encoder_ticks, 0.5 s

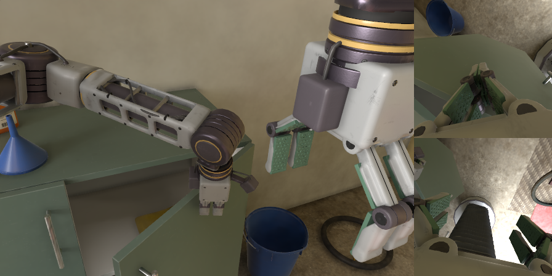R joints 115 18 -90 89 114 -99 72, 507 29 1101, 0 0 -100, 0 -100 0, 112. L joints 84 63 -93 112 69 -91 27, 538 336 819, 11 27 -96, -38 -88 -29, 0. Torso joints 240. Camera 298 -136 1306, 37 78 -50, 91 -41 4
3357,2258,1029,3055,3340,925,2866,112,3004,2764,988,3326,2833,1012,2356,0,240

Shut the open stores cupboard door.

3356,2259,1029,3056,3339,926,2866,112,2994,2837,989,3367,2807,984,2417,0,240
